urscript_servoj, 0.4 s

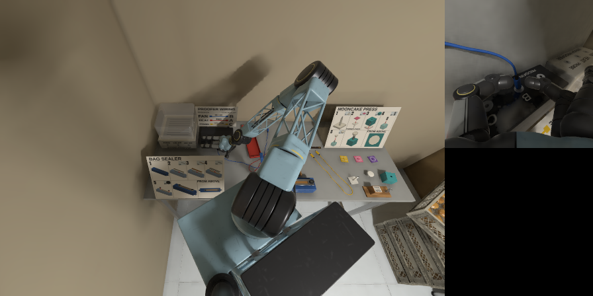R joints 63 78 31 117 -32 -13 -77, 591 -153 44, 48 36 -80, 46 67 58, 20, tips 0 -22 158, 30 124 157, 0 21 160, -30 125 157. Torso joints 808. Base. Head -32 57. Camera -1 166 1096, 46 -28 -84, -52 -85 0
servoj([1.1021, 1.3668, 0.5335, 2.0411, -0.5540, -0.2339, -1.3434])
rq_move(221)
set_thumb([0.000, -0.022, 0.158])
set_index([0.030, 0.124, 0.157])
set_middle([0.000, 0.021, 0.160])
set_ring([-0.030, 0.125, 0.157])
set_torso([0.808])
set_base([0.000, 0.000, 0.0000])
set_head([-0.5514, 0.9999])

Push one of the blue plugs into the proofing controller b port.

servoj([1.0239, 1.3349, 0.4740, 2.0647, -0.5257, -0.3035, -1.3672])
rq_move(222)
set_thumb([0.000, -0.023, 0.158])
set_middle([0.000, 0.020, 0.160])
set_base([0.000, 0.000, -0.0001])
